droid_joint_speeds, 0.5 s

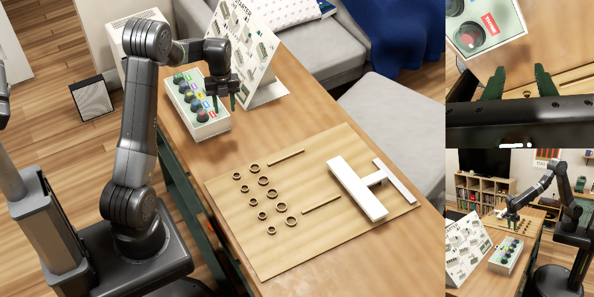R joints -44 45 78 -3 63 -24, 486 307 147, -5 -12 -99, 94 -34 0, 44. Torso joints 506. Base. Camera 7 -916 1432, 23 62 -75, 90 -43 -8

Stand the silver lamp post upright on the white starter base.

[0.33, 0.25, -0.26, -0.30, 0.22, -0.47, 0.60, 0.000, 0.000, 0.000, 0.000]
